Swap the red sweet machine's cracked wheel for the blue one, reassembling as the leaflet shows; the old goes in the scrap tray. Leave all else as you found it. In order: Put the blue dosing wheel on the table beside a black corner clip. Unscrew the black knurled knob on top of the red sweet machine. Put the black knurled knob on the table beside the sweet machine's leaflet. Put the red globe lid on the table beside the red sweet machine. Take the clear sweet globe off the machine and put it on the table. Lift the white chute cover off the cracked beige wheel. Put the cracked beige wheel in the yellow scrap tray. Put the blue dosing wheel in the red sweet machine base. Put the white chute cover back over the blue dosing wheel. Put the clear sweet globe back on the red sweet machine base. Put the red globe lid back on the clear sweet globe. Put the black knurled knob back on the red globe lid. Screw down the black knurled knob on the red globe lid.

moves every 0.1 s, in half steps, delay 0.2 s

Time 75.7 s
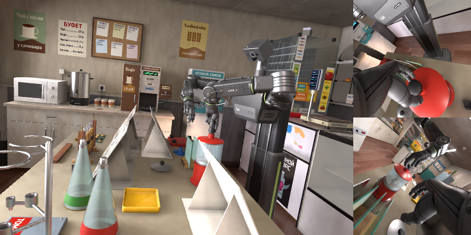C510 R526562584498596474514474404044t513510604i520567605m505567605r492534556l482533550e532507689 L550561532491598481461479410043t512489604i520433605m506433605r492466555l482467550e604498484

Lt500488500i500512500m500512500
Lt500489500i500512500m500512500
Lt501500500i500509500m500508500
L503500501498496501500t501493498i499501499m499501498r500500499
L502500499500482500500t501485496i498503498m499504497r500500498l500500498
L499500498500460500500t502478495i498504498m499505497r500500497
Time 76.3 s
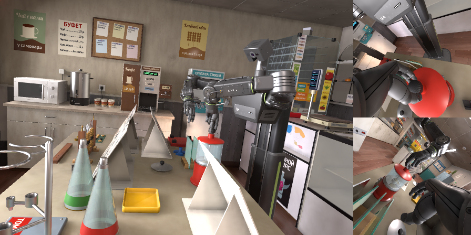C510 R526562584498596474514474404044t513510604i520567605m505567605r492534556l482533550e532507689 L550561532491598481461479410029t512485605i521444606m506443606r492466555l482467550e604498484

L498498501500424500500t502481495i499506498l500500498e532492487
L496498502498392501500t502481495i499509498m500509497r500500498l500500498
L496498502501372502500r500500498e550474488
L496498502501366502500r500500498l501500498
L496498500503364501500r500500498e542480491
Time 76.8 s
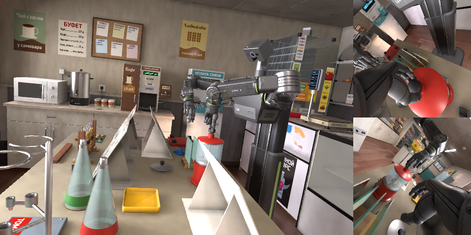C510 R526562584498596474514474404044t513510604i520567605m505567605r492534556l482533550e532507689 L549561531502598478509478403028t513482604i521442605m505441605r492466552l482467547e611496481

L496498497503364501500e532494492
L496498497503362501500r500500498l500500498
L498498496501362502500
L498498496501362502500
L500498496501362502500
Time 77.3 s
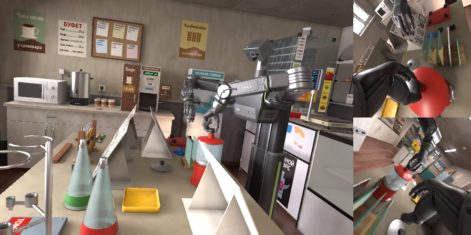C510 R526562584498596474514474404044t513510604i520567605m505567605r492534556l482533550e532507689 L549561531519598491588479458027t513482604i521442605m505442605r492467549l483467544e617492481

L500498496501362502500t501482496r499499499l500499499
L502498495498362501500e436464539
L502498495499362498500e429446555
L505498496499362498500e426418579
L506498495499360498500t501481495r500499499l500499500e429418589
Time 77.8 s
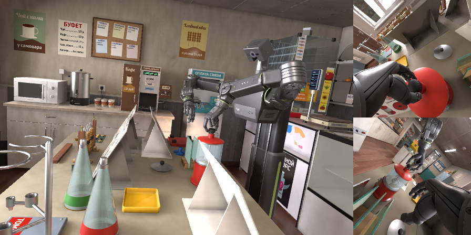C510 R526562584498596474514474404044t513510604i520567605m505568605r492534556l482533550e532507689 L549561531517598512581479554028t512482605i521443605m505442605r491466548l482466543e608485487

L509498496497362499500e436422594
L508498498497374499500e447438589
L508498498497394499500e459462568
R504498498 L506498499500430500500e476484538
hold
